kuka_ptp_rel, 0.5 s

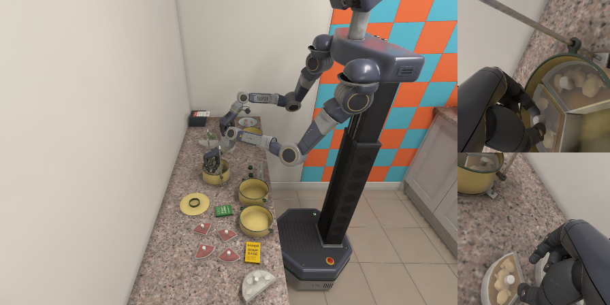R joints 52 31 -59 80 42 -63 -27, 543 -229 110, 0 0 -100, 87 50 0, 16, tips 15 25 124, 15 69 126, 7 43 74, -10 40 66, -21 39 60. L joints -3 38 -42 53 -10 -57 26, 619 57 71, 9 33 -94, -97 26 0, 1, tips 14 -36 123, 16 -59 123, 6 -44 67, -10 -40 59, -21 -40 54. Torso joints 711. Base. Camera 474 1012 872, 4 -81 -58, -100 -3 -3

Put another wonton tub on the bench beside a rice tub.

R: PTP_REL {A1 0.10, A2 -0.08, A3 -0.02, A4 0.14, A5 -0.05, A6 -0.05, A7 -0.01}
R: GRIP(15.7)
L: PTP_REL {A1 0.54, A2 -0.16, A3 0.17, A4 2.28, A5 0.29, A6 -1.81, A7 -1.02}
L: GRIP(0.0)
L: SET_index({index_x 0.5, index_y 1.0, index_z 0.2})
L: SET_middle({middle_x 0.1, middle_y -1.1, middle_z -3.3})
L: SET_ring({ring_x -0.9, ring_y -1.6, ring_z -1.3})
L: SET_little({little_x -0.3, little_y -0.8, little_z -1.1})
